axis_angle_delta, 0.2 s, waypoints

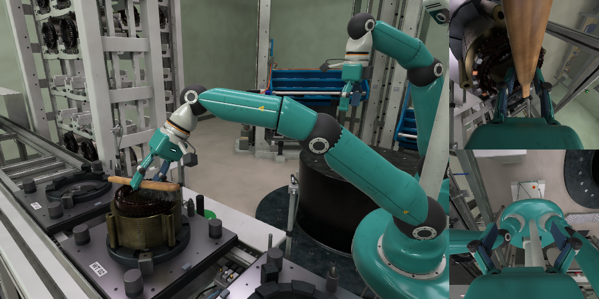R 300 53 1271, 0 0 -100, 0 -100 0, 96. L 566 624 1139, 27 49 -83, 10 84 53, 36. Camera 32 948 1430, 62 -71 -33, -75 -66 0

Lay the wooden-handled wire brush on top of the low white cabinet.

right position: -0.1 0.0 0.0
left position: -0.1 0.1 -0.3; rotation: -0.57 0.82 -0.07 0.5; gripper: 2.6
